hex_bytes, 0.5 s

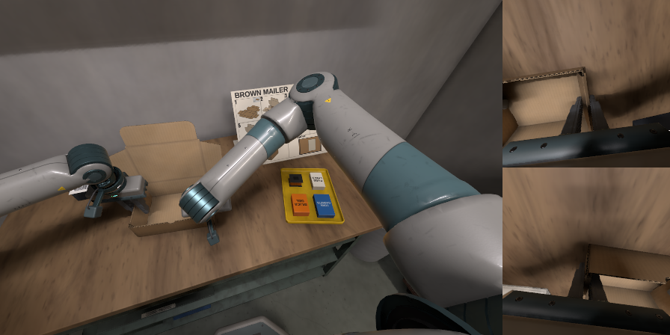R -133 586 376, -9 86 51, -98 0 -17, 9. L -357 564 351, -3 98 17, -99 0 -17, 18. Base. Head -14 46. Camera 1465, 0 72 69, 100 0 0

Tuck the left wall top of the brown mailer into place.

7FC7FE802800800800FFF85281E80880245C7EFF07800800800800800
